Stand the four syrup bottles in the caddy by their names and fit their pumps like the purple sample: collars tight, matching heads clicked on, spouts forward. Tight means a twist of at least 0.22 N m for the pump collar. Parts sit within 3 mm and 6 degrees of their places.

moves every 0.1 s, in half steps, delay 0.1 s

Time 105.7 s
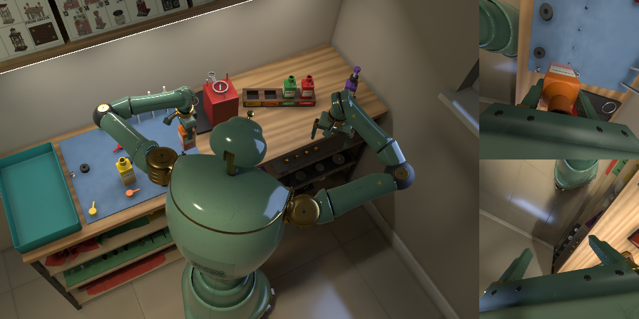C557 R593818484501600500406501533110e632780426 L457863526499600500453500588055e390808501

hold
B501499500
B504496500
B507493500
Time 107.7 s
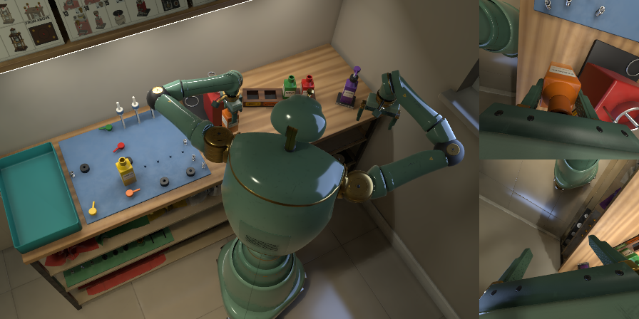C557 R644818510501600500406501533110e683780452 L508863552499600500453500588055e441808526

B526475500
B525476500
B522478500
B520481500
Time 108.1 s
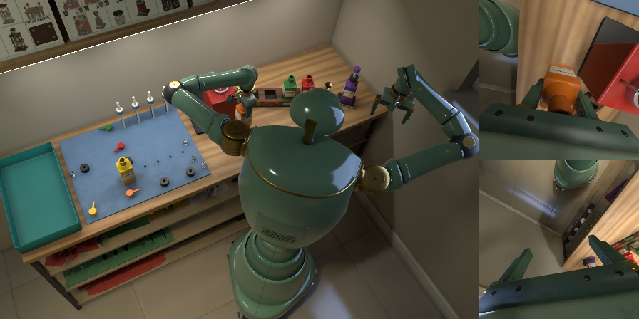C557 R657818516501600500406501533110e697780458 L521863558499600500453500588055e455808533

B519483500
B516484500
B513487500
B510490500
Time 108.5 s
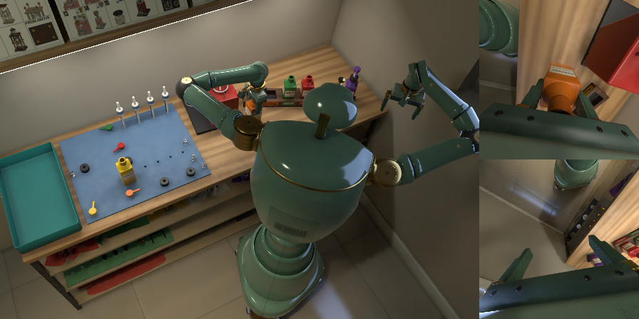C557 R666818521501600500406501533110e706780463 L530863563499600500453500588055e463808538

B507493500
B505496500
hold
hold
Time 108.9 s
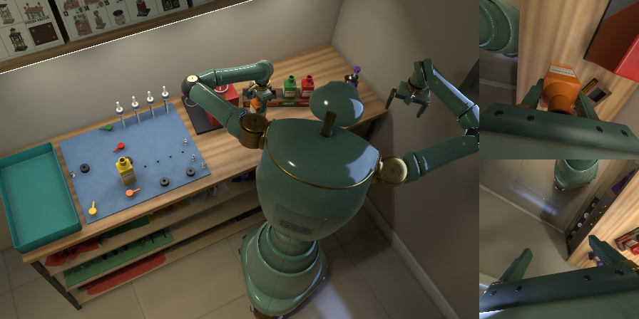C557 R670818523501600500406501533110e709780464 L534863565499600500453500588055e466808539

hold
L507492516500504500500
L516488538500510500500
L527502563500516500500
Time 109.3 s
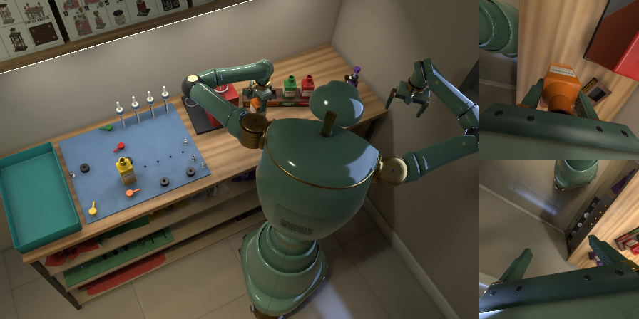C557 R670818523501600500406501533110e709780464 L535862568499600500456500590055e469807542

L533518583502520500500
L537526594502524500500
L538526596502526498500
L539528594502526498500
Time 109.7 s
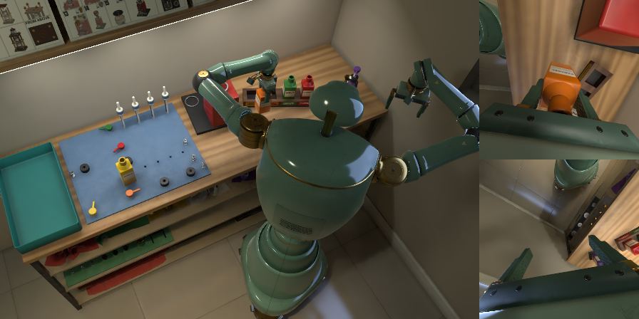C557 R670818523501600500406501533110e708780464 L542867586499600499470501596055e482812551

L539528594504526501500
L537528592504524501500
L536524590504522499500
L529520572504516499500
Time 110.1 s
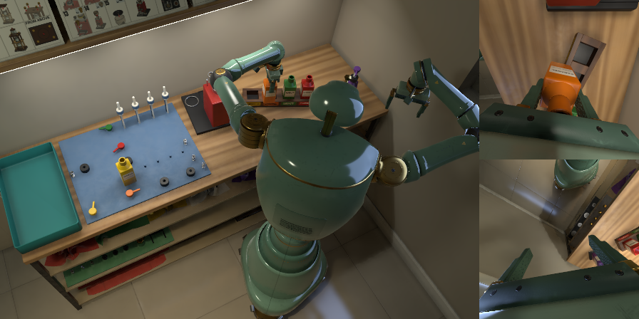C557 R670818523501600500406501533110e708780464 L551874609499600499491501600055e500817559

L521514552504510501500
L511506527
hold
hold
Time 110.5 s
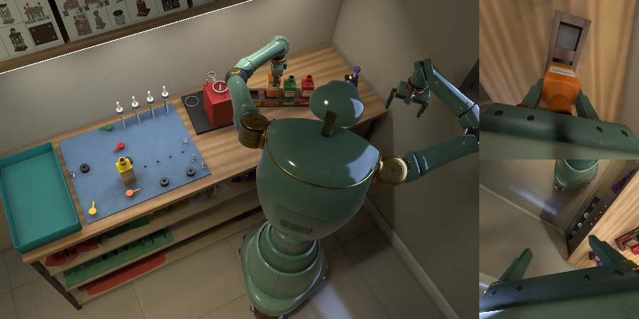C557 R670818523501600500406501533110e708780464 L554876616499600500496499600055e508818560

hold
hold
L489502504493500492500
L480506506488500487500
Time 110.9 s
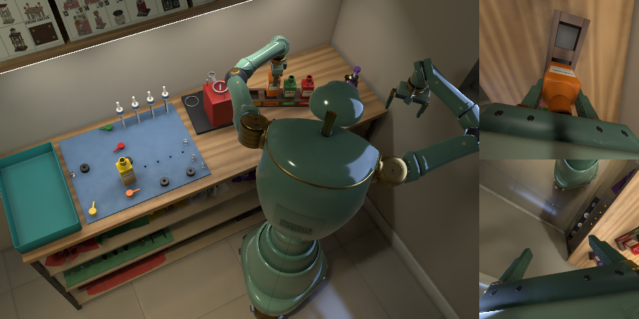C557 R670818523501600500406501533110e708780464 L553876616501600499496501600055e507819560

L485510505488500487500
L493512503490500488500
L500512502494500490500
L498512502497500495500
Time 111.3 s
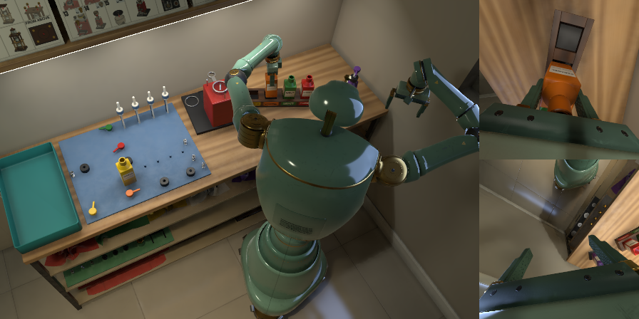C557 R670818523501600500406501533110e708780464 L551879617510599491496509599055e508820560

L493506505
L490502508
L495500503503500505500
L503502497508500510500
